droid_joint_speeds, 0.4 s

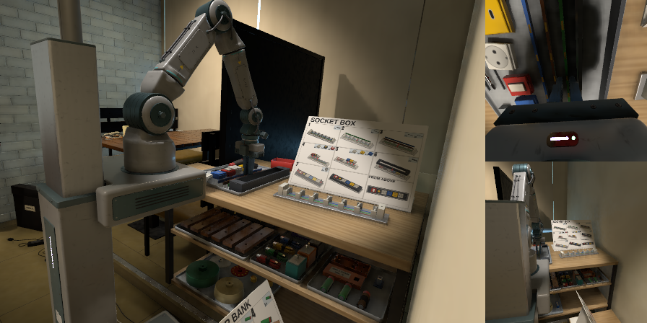R joints -1 32 -9 126 13 22 -23, 456 -51 36, 0 0 -100, 5 -100 0, 12. Torso joints 597. Base. Camera -367 -729 323, 74 64 -22, 66 -75 5

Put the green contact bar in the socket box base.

[0.01, 0.05, 0.02, 0.00, 0.02, -0.04, 0.00, 0.89, 0.000, 0.000, 0.000, 0.000]
